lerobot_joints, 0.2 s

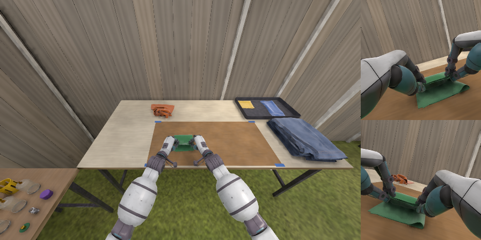R joints 8 20 -22 103 2 -20 36, 659 -80 840, 54 39 -74, 81 0 59, 0, tips 17 48 154, 30 62 155, 6 66 154. L joints 6 10 -19 104 2 -22 26, 649 27 840, 54 -39 -74, -81 0 -59, 0, tips 20 -52 154, 30 -66 156, 6 -65 155. Torso joints 563. Base. Head 0 42. Camera 119 0 1550, 74 0 -67, 0 -100 0
{"right_j1.pos": 8.5, "right_j2.pos": 20.1, "right_j3.pos": -22.0, "right_j4.pos": 103.2, "right_j5.pos": 1.7, "right_j6.pos": -20.3, "right_j7.pos": 36.4, "right_grip.pos": 0, "right_thumb_x.pos": 17.2, "right_thumb_y.pos": 48.4, "right_thumb_z.pos": 153.9, "right_index_x.pos": 29.9, "right_index_y.pos": 62.1, "right_index_z.pos": 154.6, "right_middle_x.pos": 5.7, "right_middle_y.pos": 65.6, "right_middle_z.pos": 154.1, "left_j1.pos": 6.1, "left_j2.pos": 10.4, "left_j3.pos": -19.2, "left_j4.pos": 103.8, "left_j5.pos": 2.4, "left_j6.pos": -22.4, "left_j7.pos": 25.9, "left_grip.pos": 0, "left_thumb_x.pos": 19.5, "left_thumb_y.pos": -51.6, "left_thumb_z.pos": 153.7, "left_index_x.pos": 30.4, "left_index_y.pos": -66.5, "left_index_z.pos": 155.9, "left_middle_x.pos": 5.9, "left_middle_y.pos": -64.6, "left_middle_z.pos": 155.3, "t1.pos": 563.2, "forward.pos": 0.0, "left.pos": 0.0, "turn_left.pos": 0.0, "pan.pos": -0.1, "tilt.pos": 42.0}

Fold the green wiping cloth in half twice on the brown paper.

{"right_j1.pos": 8.0, "right_j2.pos": 20.1, "right_j3.pos": -21.8, "right_j4.pos": 103.6, "right_j5.pos": 1.6, "right_j6.pos": -20.2, "right_j7.pos": 36.4, "right_grip.pos": 0, "right_thumb_x.pos": 22.6, "right_thumb_y.pos": 65.0, "right_thumb_z.pos": 148.9, "right_index_x.pos": 29.6, "right_index_y.pos": 51.8, "right_index_z.pos": 150.9, "right_middle_x.pos": 6.3, "right_middle_y.pos": 61.9, "right_middle_z.pos": 152.2, "left_j1.pos": 5.7, "left_j2.pos": 10.4, "left_j3.pos": -19.1, "left_j4.pos": 104.1, "left_j5.pos": 2.3, "left_j6.pos": -22.2, "left_j7.pos": 25.9, "left_grip.pos": 0, "left_thumb_x.pos": 22.5, "left_thumb_y.pos": -64.6, "left_thumb_z.pos": 149.7, "left_index_x.pos": 29.7, "left_index_y.pos": -54.2, "left_index_z.pos": 151.7, "left_middle_x.pos": 6.4, "left_middle_y.pos": -59.4, "left_middle_z.pos": 152.9, "t1.pos": 563.1, "forward.pos": 0.1, "left.pos": 0.1, "turn_left.pos": 0.0, "pan.pos": -0.1, "tilt.pos": 41.9}
